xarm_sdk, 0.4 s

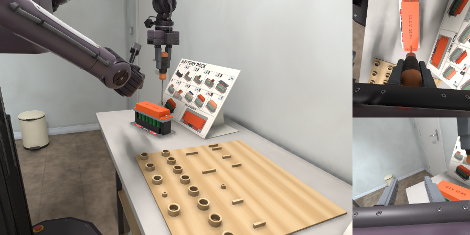R 362 -82 251, 0 100 -9, 97 -2 -26, 52. L 510 -26 275, 1 1 -100, 91 41 1, 29. Base. Camera 326 -893 389, 26 91 -34, 97 -26 5
right.set_servo_cartesian([361.9, -81.6, 251.3, -108.5, -74.1, 17.7])
right.set_gripper_position(399)
left.set_servo_cartesian([509.5, -25.7, 275.2, 179.4, -0.2, 114.2])
left.set_gripper_position(223)
base.move(0.0, 0.0, 0.0)

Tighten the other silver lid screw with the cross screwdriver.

right.set_servo_cartesian([361.6, -81.5, 251.5, -108.5, -74.0, 17.7])
left.set_servo_cartesian([518.5, -40.9, 273.9, 179.5, 0.0, 145.1])
left.set_gripper_position(0)
base.move(0.1, 0.0, 0.0)
